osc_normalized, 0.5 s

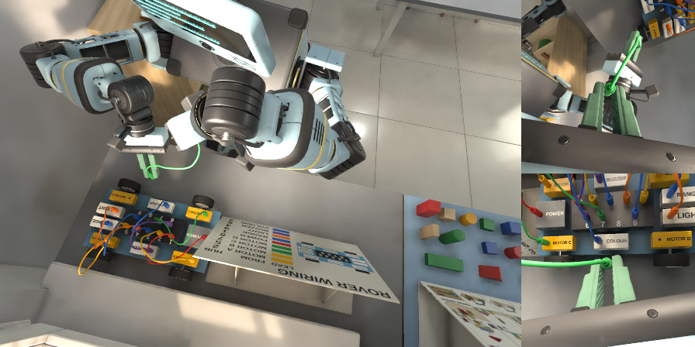R 535 -83 896, 49 19 -85, 32 -95 -3, 12. L 492 51 1114, -15 -54 -83, 84 -52 18, 12. Base. Camera 713 252 1565, -38 -9 -92, -34 94 5

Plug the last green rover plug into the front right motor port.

[0.276, -0.410, -0.057, -0.014, -0.053, -0.124, 1.00, 0.216, -0.294, -0.304, 0.206, -0.271, -0.195, 1.00, 0.000, 0.000, 0.000]
